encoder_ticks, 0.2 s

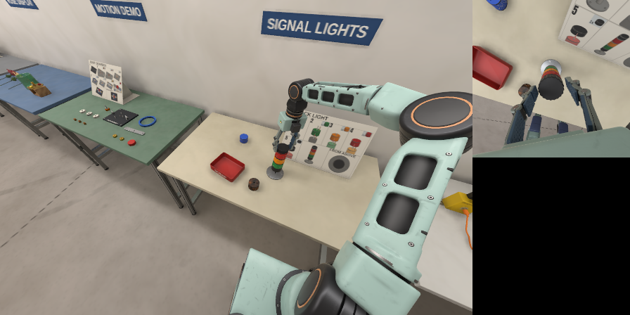R joints 20 57 64 83 -52 72 -165, 578 157 220, 0 0 -100, 55 -84 0, 69. Torso joints 429. Base. Camera -8 165 762, 61 25 -76, 38 -93 0
2279,2700,2773,2990,1451,2872,176,69,429,0,0,2048

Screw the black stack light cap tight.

2279,2700,2773,2991,1451,2871,176,29,429,0,0,2048
